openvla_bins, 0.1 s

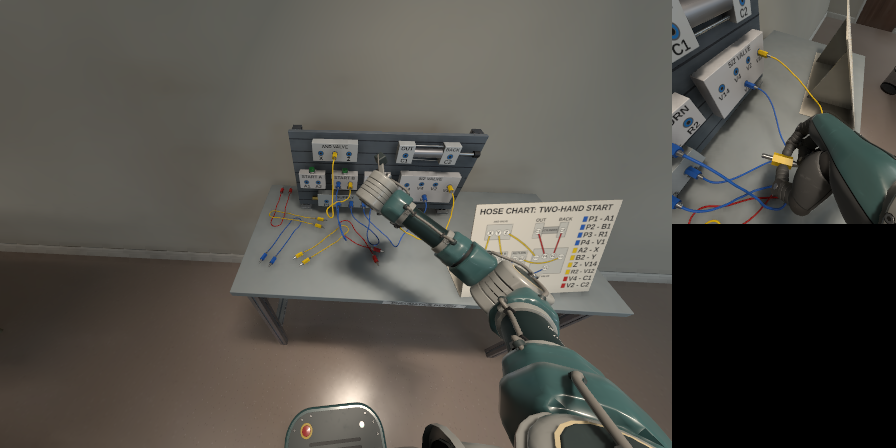R 164 -29 705, -16 25 96, 99 10 14, 3, tips 17 33 107, 18 57 107, 6 45 63, -10 43 56, -22 42 51. Base. Head -5 48. Camera 1451, 0 -67 -74

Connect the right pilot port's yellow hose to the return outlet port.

129 120 141 127 130 131 0 128 129 128 128 127 127 128 128 128 128 128 128 128 128 128 128 128 128 128 128
